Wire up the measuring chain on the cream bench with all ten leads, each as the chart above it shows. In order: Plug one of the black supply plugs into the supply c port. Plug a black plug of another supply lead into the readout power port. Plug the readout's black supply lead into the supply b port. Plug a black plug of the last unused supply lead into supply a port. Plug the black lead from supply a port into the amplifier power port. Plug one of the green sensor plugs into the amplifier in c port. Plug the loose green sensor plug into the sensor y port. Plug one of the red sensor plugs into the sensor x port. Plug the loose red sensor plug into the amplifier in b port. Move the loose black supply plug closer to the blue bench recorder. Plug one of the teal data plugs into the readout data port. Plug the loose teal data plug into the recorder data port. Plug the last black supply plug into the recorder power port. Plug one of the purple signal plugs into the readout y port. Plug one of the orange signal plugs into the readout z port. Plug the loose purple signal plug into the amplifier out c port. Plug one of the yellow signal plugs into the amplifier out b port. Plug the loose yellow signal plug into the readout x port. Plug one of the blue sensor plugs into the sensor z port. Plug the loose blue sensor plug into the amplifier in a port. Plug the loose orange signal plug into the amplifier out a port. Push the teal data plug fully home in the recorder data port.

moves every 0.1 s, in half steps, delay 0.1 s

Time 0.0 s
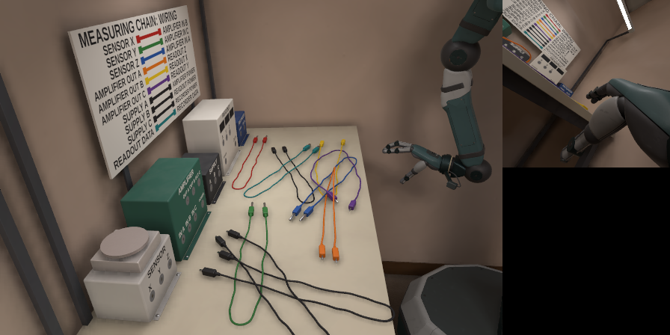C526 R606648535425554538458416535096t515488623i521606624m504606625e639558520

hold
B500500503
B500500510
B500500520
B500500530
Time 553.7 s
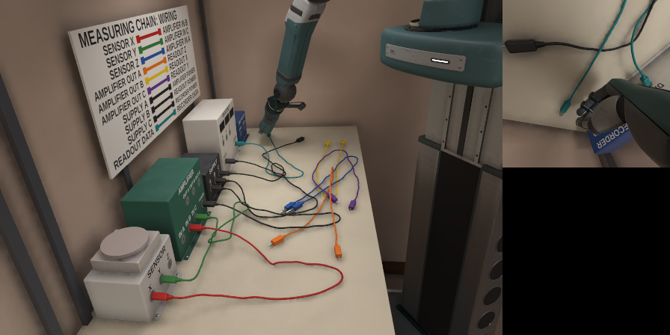C526 R502626600490534593446577466002t515538624i524555626m506555625e545505528

R499502504493522519500t500484500i500515500m500515500
R497502507488530525500t500487500
R498502510485536533500
R498502510484540537500
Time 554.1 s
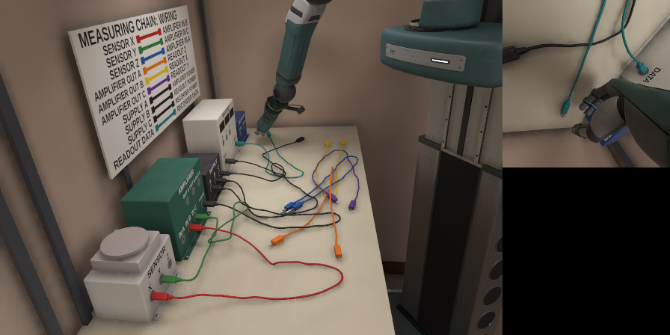C526 R503626601503541591426562474031t515524624i524570626m506570625e545507528

R498502510483542539500
R498502510483540539500
R498502510483540540500
R499502513483540540500
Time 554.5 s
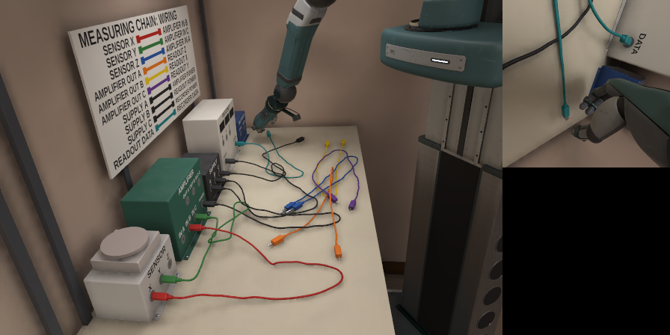C526 R503627604516556581406535494033t515523624i524570626m506570625e546509529

R500502511483540540500
R500502511482538542500
R500500511482538542500
R502502511483536540500
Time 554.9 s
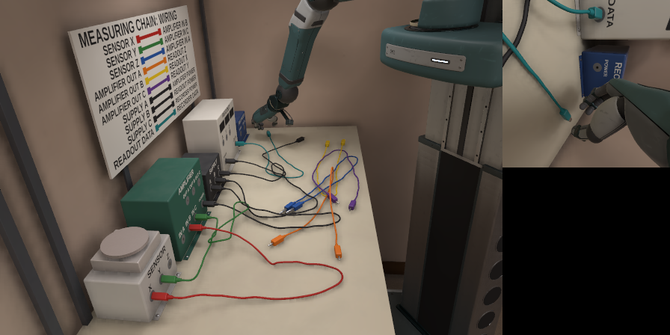C526 R503628606518572567402505520033t515523624i524570626m506570625e548511530

R502502511485534539500
R503502510487528534500
R502502505490520526500
R501500503494512515500
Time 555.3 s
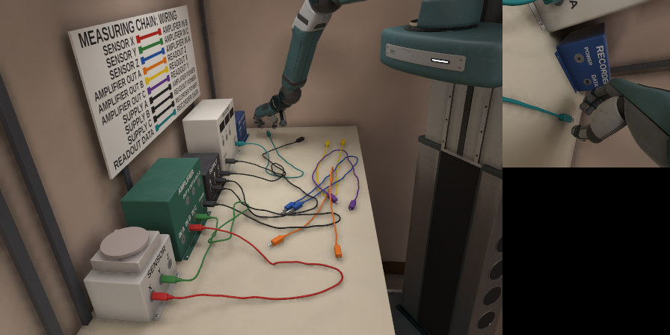C526 R504629607511582556410484541033t515523624i524570626m506570625e550513531

hold
hold
hold
R497510501501498498500t500499500i500502500m500502500
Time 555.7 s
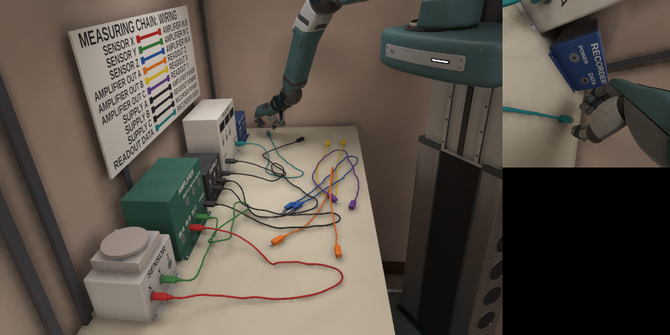C526 R504629607510583555412482543033t515523624i524570626m506570625e550513531

R496522500
R496528500i500501500
R497530501
R498526499
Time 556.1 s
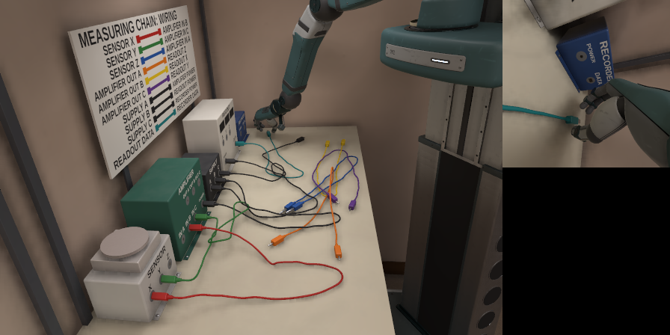C526 R503635608511583555411483542035t515522624i524572626m506572625e550520530

R499520497
hold
R501508498
R500506500t502500500i500499500
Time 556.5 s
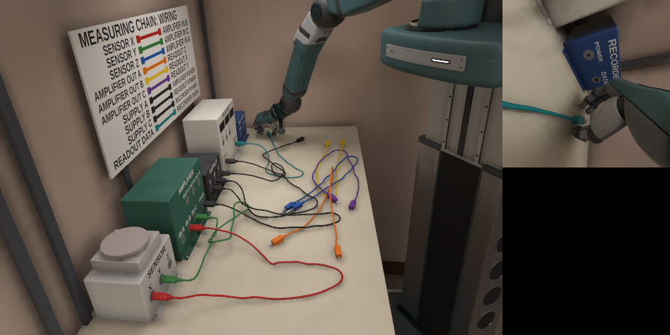C526 R503637608511583555411483542034t513523624i524572626m506572625e550522530

Rt502506499i500496499m500497499
Rt503514497i500493498m500493498
Rt504521495i499490498m500490497
Rt503518495i499491498m500491497
Rt500487503i501505502m500504502
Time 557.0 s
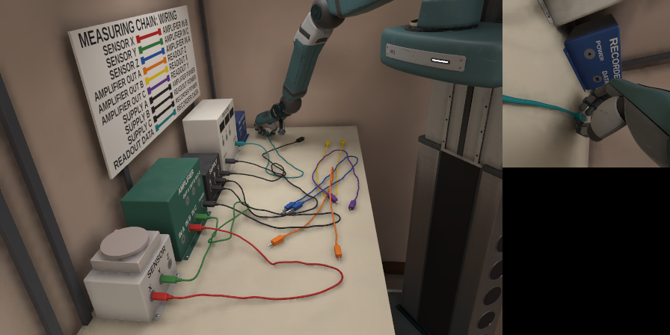C526 R503637608511583555411483542011t516538621i523563624m506565623e551523530

Rt499488504i501505502m500504503
Rt500495502i500502501m500501501
R503504499t501495501i500499500m500499500
Rt501500501i500498500
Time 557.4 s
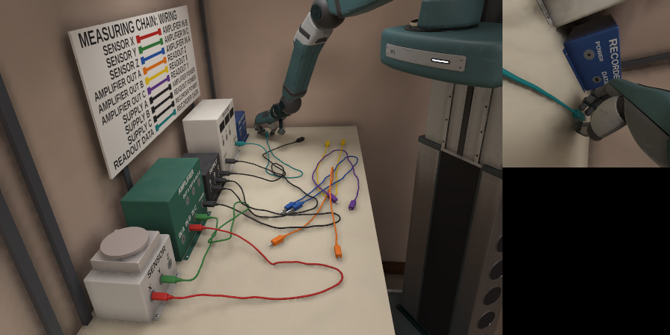C526 R503637608510583555411483542021t514531623i524567625m506567625e550522530

R503502499t502507499i500495499m500496499
Rt502515496i499492498m500492497
Rt503519493i499490497m500490496
Rt501508498i499495499m500495499
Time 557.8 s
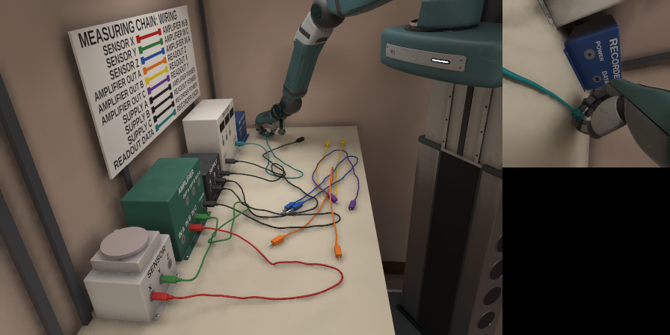C526 R503637608511583555411483542009t515539622i523562624m506563623e551522530

R501502498i499494498
Rt501511496i499491497m500494498
Rt501514494i499490497m500493497
R503504499
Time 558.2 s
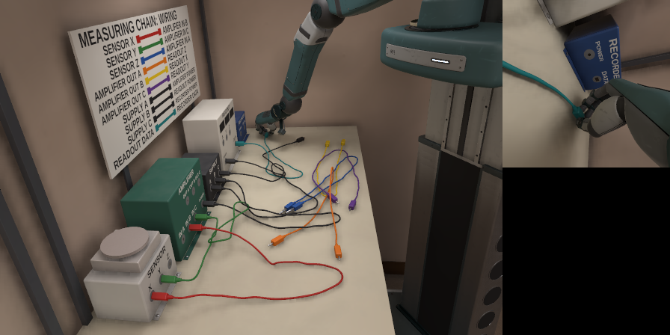C526 R503637608510583556411483542008t515539622i524562624m506562624e551522530

Rt501515494i498490497m500492497
hold
Ri498489496
Rm499491497
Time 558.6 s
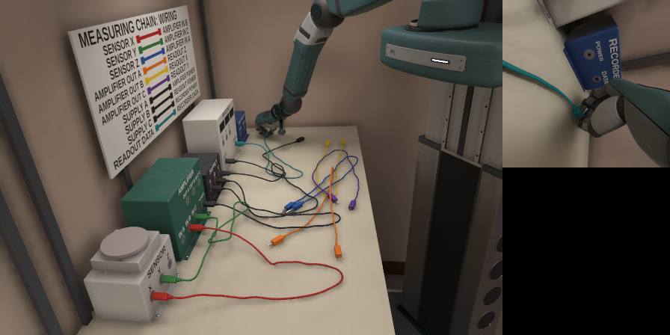C526 R503637608510582556411483542007t515539622i524562625m506562624e551522530

hold
R500500500500500500500
hold
hold
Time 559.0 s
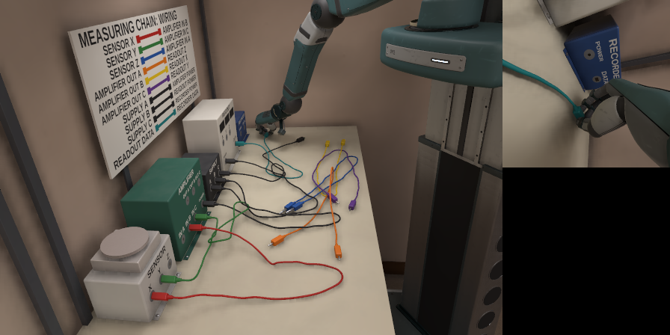C526 R503637608510582556411482542007t515539622i524561625m506561624e550522530

hold
Rt501510497i499493498m500495498
Rt500502500i500499500m500499500
Rt500498500i500502500m500502500
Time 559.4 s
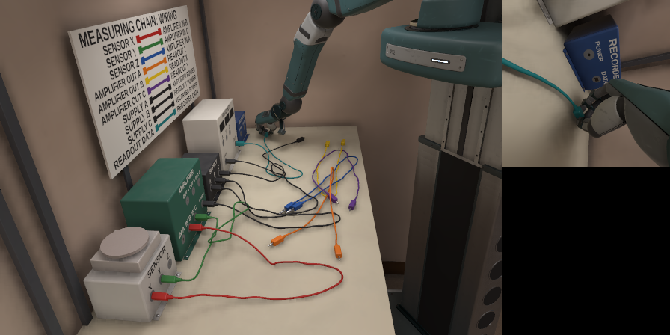C526 R503637608510582556411482542008t515538623i524562625m506561624e550522530

Rt500497500i500503500m500504500
Rm500503500
hold
R500500496t500498500i500499500
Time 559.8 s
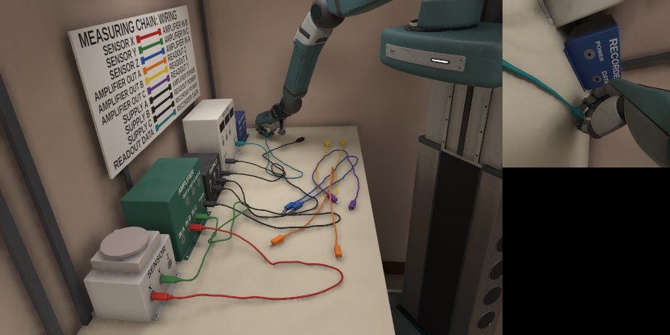C526 R503637608510582556411483542013t515536623i524565625m506564624e551522530

R497500484501498498500t500497500i500499500
R498500478501496498500t500497500
R499502487
hold
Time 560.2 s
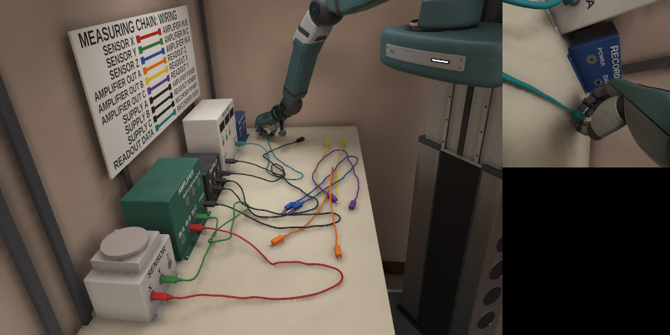C526 R503637604510582556410483541016t515533623i524564625m506564624e549521529

R500502500
Rt500500502i500497501m501498502
hold
Rt501501501i500496500m500496500
Rt501504500i500494499m500501499
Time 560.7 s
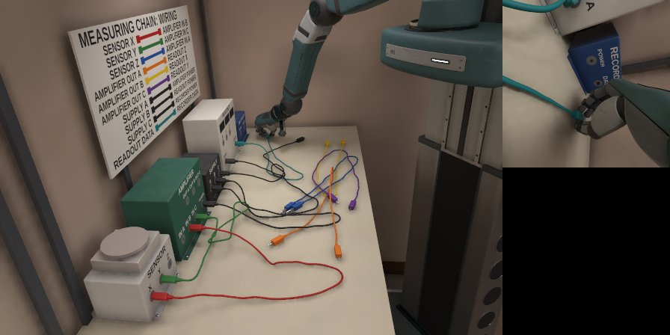C526 R502637604510582556410483541015t514533624i524562626m507563626e549520529

Rt501505500
Rt501502500i500499500m500498500
Rt501510497i499494498m500493499
Rt502518493i498490496m499489496
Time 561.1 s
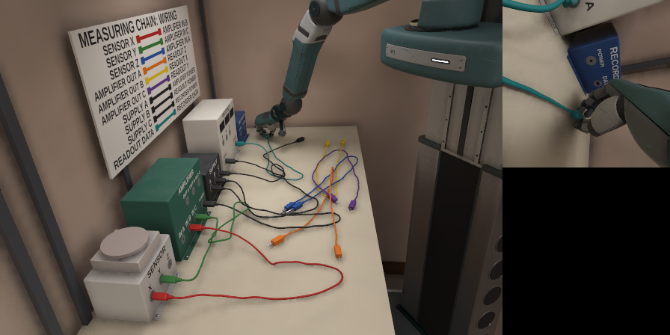C526 R502637604510582556410483541011t515534625i524560626m506562625e549520529

Rt503521491i498488495m499490495
hold
Rt503520492i498486495m500491496
hold
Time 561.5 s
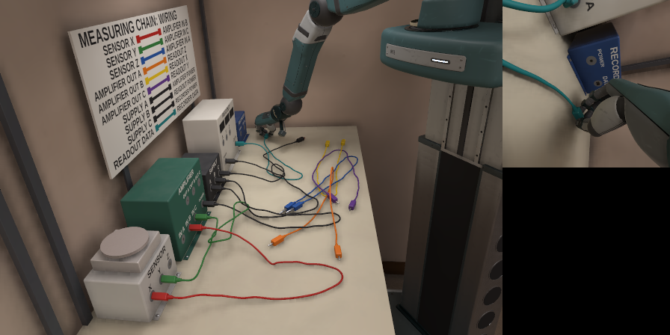C526 R502637604510582556410483541006t515538623i524559625m506559624e549520529

hold
R512504496498502499500
R524502494
R534502494498504499500
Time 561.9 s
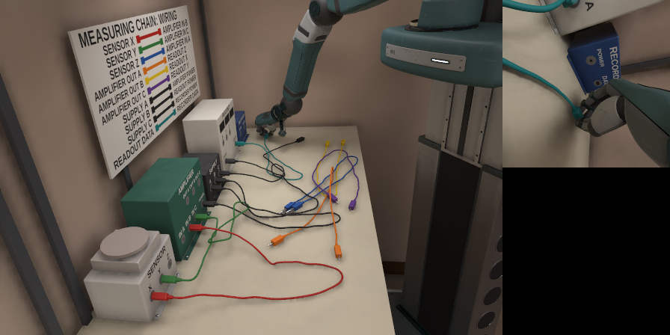C526 R504637604510582556411483541006t515538623i525559625m506559624e550519530

R541502492500506500500
R546502492500506500500
R548502492500506500500
R541502494498506499500
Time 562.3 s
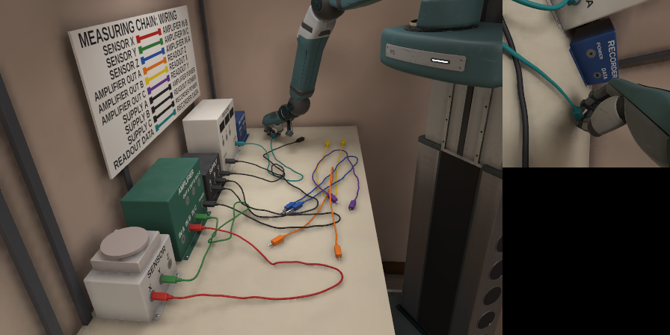C526 R513637602512582556412482545006t515538623i525559625m506559624e552516532

R531502497
R520502499
Rt502517494m500492497
R504504500500500500500t502519493m500491497
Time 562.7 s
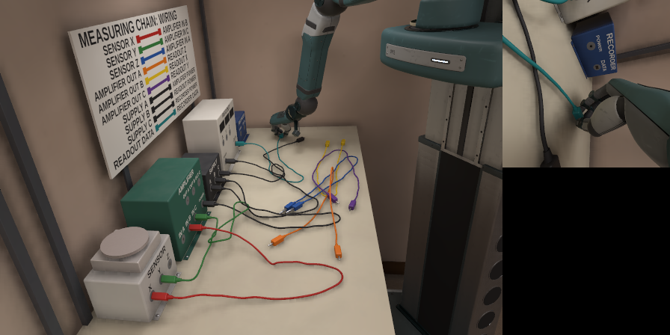C526 R518637601514582555413483547006t515538623i525559626m506559624e554514533

Ri496486494
hold
hold
R500500500500500500500
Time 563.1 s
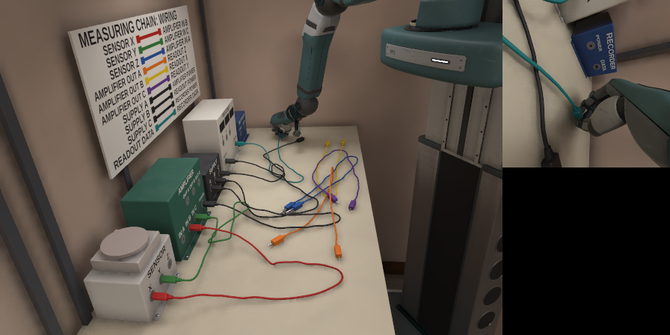C526 R518637601513582556413482547006t515538624i523559625m507558625e554514533

hold
hold
hold
Rt502512496i499491497m499495498
Rt500502500i500498500m500499500
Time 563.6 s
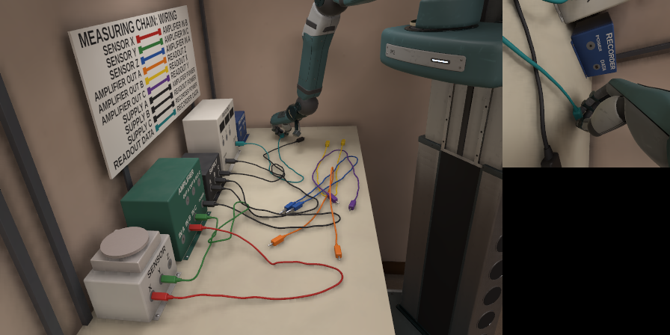C526 R518636601513582556413482547006t514537624i523559625m507558625e554514533

Rt500498500i500502500m500502500
Rt500497500i499504500m501504500
Rt500492499i500508499m500509500
Rt501488500i500511499m500513500
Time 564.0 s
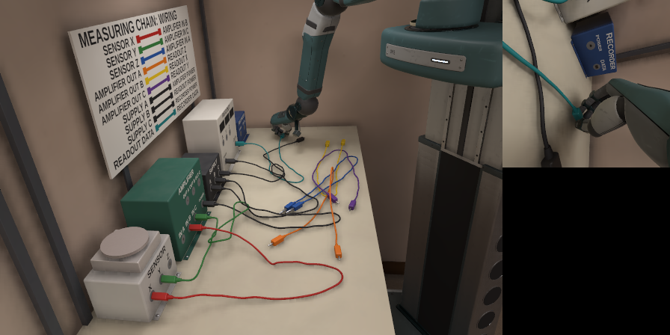C526 R518637601513582555413482547012t514534624i523563626m507561625e554514533

Ri501507500m500508500
hold
hold
Ri500499500
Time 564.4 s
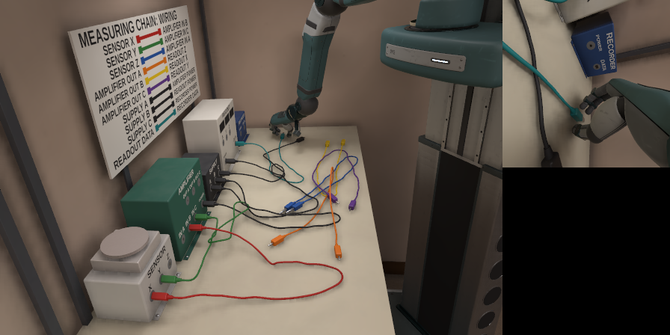C526 R518637601513582555413482547032t515524624i524571625m507571625e554514533

R500496500
R501490498
R503482497498500499500t500501500
R505474491t501508499i500496500m499497500
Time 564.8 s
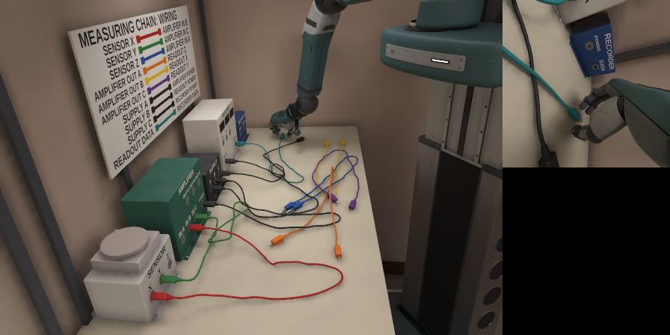C526 R518635601514582555413483547032t515523624i524570625m507571625e554512533

R507474488t500502500i500499500m499500500
R508480486t501509498i499495499m500495499
R507486488t500498501i500501500m500499501
R504492495i500501500m500500501
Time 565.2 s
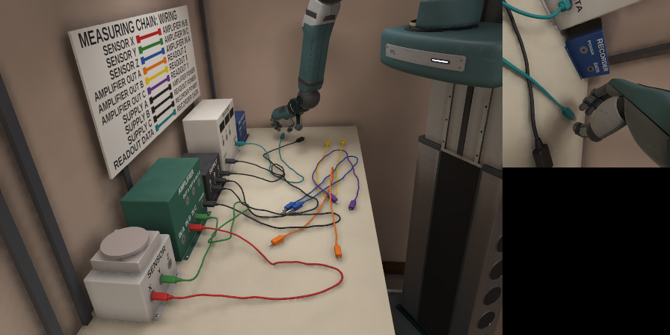C526 R520630598514582555413483547022t516530623i523567625m506567625e553506534

hold
hold
R491508501i500499500m500499500
R483516500497498501500
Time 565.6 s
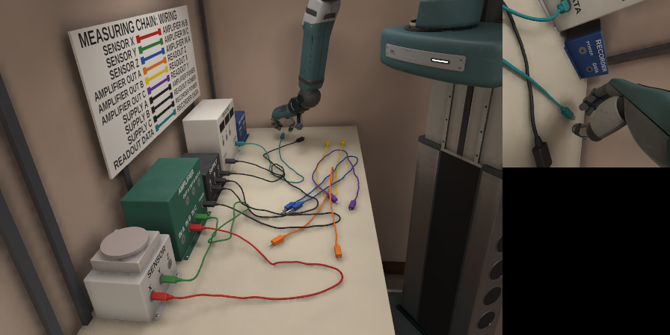C526 R519630598513583555413483547027t515526625i523568625m506568625e553506534

R483524500
R487528501
R492526499
R496520499
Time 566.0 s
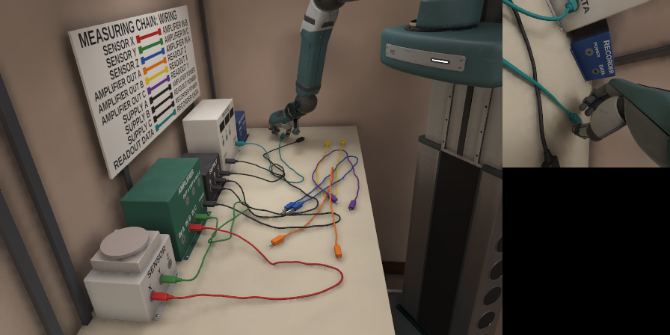C526 R516636598513583554413483546027t515526625i523567625m506567625e552512533

R499512497
Rt501505500i500496500m500495500
hold
Rt502505500i500496500m500495500
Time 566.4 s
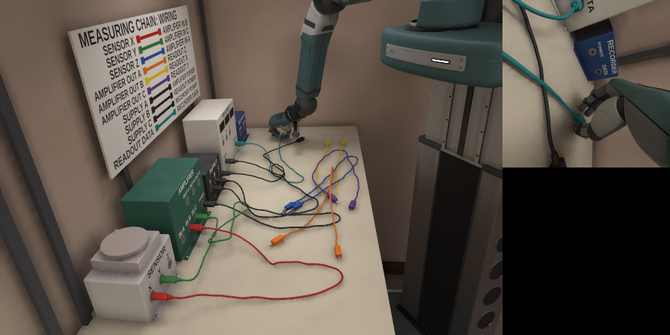C526 R516637598513583554413483546020t513529624i523565625m506564625e552513532

R498504499502500501500t502505500i500496500m500495500
Ri500496500m500495500
Rt502500500i500496500m500499500
Ri500496500
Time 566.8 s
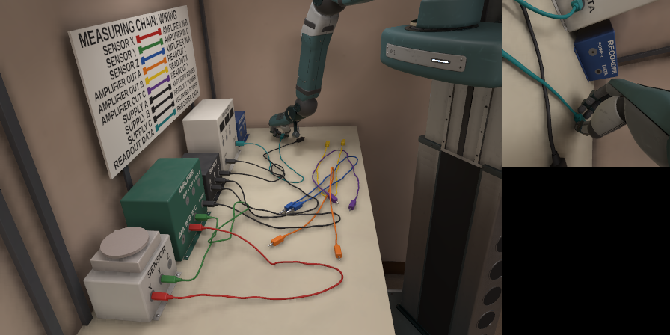C526 R516637598512583555413483546014t513532625i523560625m506560626e552514532

R500504500t502502500i500499500m500498499
Rt502509498i500498499m500494498
Rt503516496i499495498m500492497
Rt503519494i499492497m499490496
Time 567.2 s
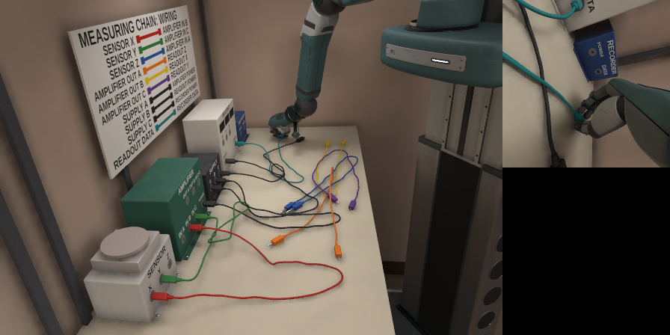C526 R516637598512583555413482546010t514534624i523558625m506559626e552514532

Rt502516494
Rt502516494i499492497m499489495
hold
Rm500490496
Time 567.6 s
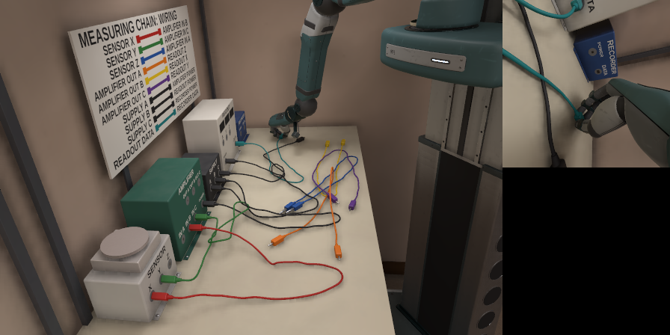C526 R516637598512583555413482546008t515535624i524558625m506558625e552514532

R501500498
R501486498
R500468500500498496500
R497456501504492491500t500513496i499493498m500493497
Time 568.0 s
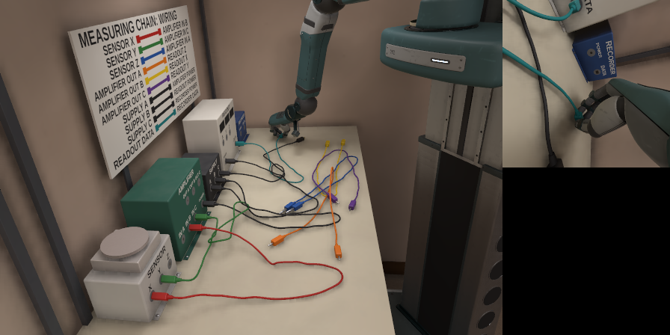C526 R516634598513583555412483545007t515536624i524558625m506557625e552510533

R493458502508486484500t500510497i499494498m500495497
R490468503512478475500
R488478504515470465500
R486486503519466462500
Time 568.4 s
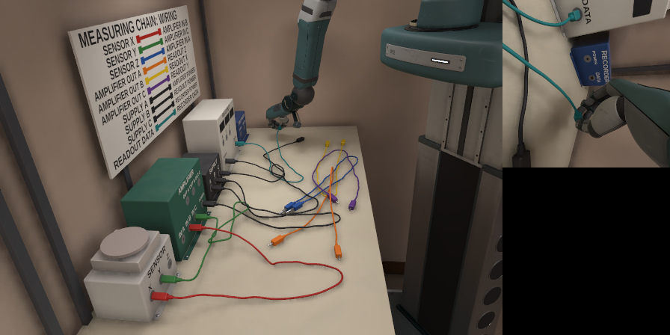C526 R514626599518574564404497529008t514535624i524558625m506558625e550503532

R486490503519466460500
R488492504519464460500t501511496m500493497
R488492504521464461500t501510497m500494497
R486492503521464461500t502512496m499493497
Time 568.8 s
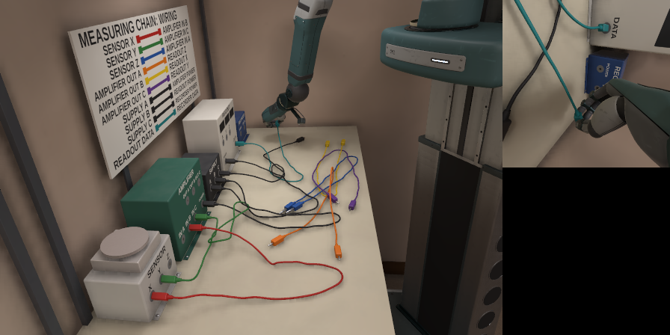C526 R511624600518558580403524504007t514536624i524558625m507558625e549502531

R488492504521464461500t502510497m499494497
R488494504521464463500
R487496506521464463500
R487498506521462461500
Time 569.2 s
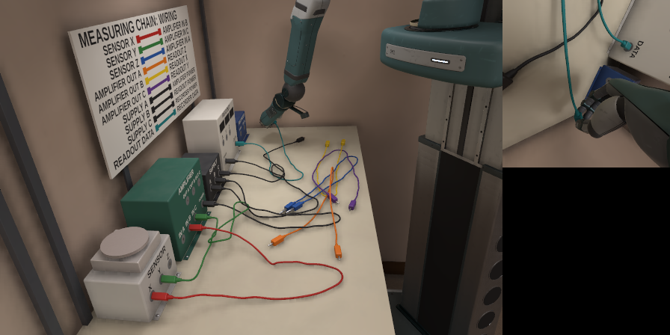C526 R508622602508540591416552485007t514535624i524558625m506557625e547503530

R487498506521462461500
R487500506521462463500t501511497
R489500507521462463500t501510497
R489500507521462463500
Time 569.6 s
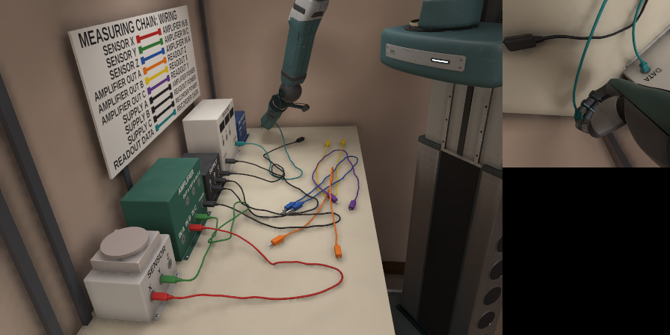C526 R504621603490525596441576474007t514535624i524558625m506558625e546504529

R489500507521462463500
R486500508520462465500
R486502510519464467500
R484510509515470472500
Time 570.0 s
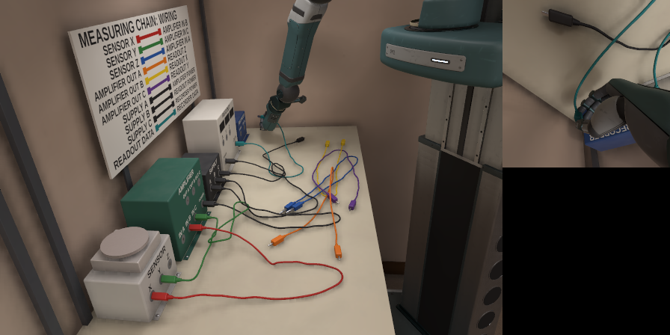C526 R501621605468516593472593475008t514535624i524558625m506557625e546506529

R480518507512476479500
R474528507507484488500
R472536506503490493500
R475532503t502511497
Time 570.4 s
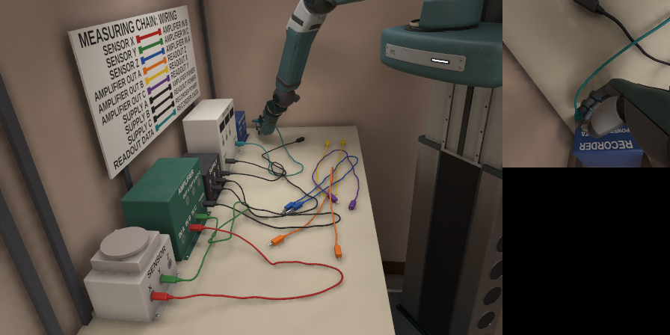C526 R495627606457515589486596477008t514535624i524558625m506557625e545515528

R480526501500498500500t502513496i498493498m500493497
R487514499t502511497m500494498
Rt502510497i499494498
hold
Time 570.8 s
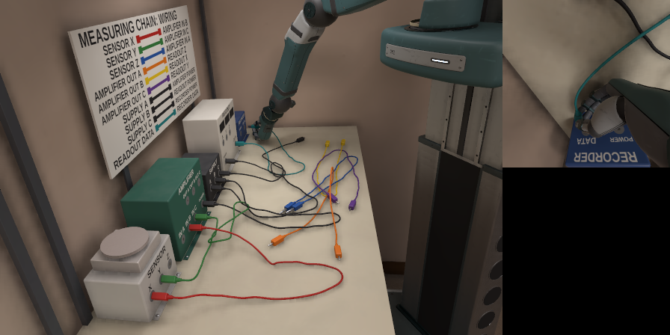C526 R492630607456515589486596477007t514536624i524559625m507557626e545520526

R500500500
R498500499501498498500
R492498499497490486500
R484494498493484478500
R484494498495488485500t501511497i498493498m499494497
